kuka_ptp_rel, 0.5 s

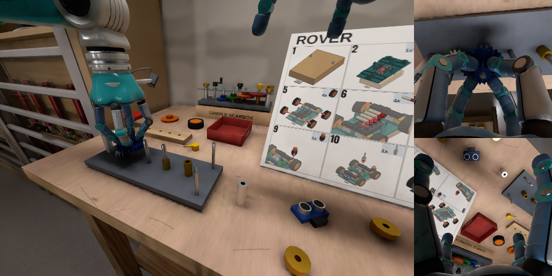R joints 95 15 -49 93 93 -114 7, 354 32 246, 0 0 -100, 0 100 0, 126, tips 0 -73 123, 72 0 123, 0 72 123, -72 0 123. L joints 45 86 -47 139 -94 85 23, 302 330 68, -1 0 -100, 75 -66 -1, 19, tips 0 15 122, 17 0 119, 0 -17 122, -16 0 119. Torso joints 407. Base. Head 32 27. Camera 155 49 208, 76 47 -45, 53 -85 0

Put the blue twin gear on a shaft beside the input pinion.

R: PTP_REL {A1 -0.02, A2 0.04, A3 0.01, A4 0.05, A5 0.01, A6 0.00, A7 0.00}
L: PTP_REL {A1 -1.42, A2 -1.62, A3 -1.42, A4 -0.52, A5 -3.08, A6 -0.65, A7 0.40}
L: GRIP(4.0)
L: SET_ring({ring_x 1.0, ring_y 0.0, ring_z 0.0})
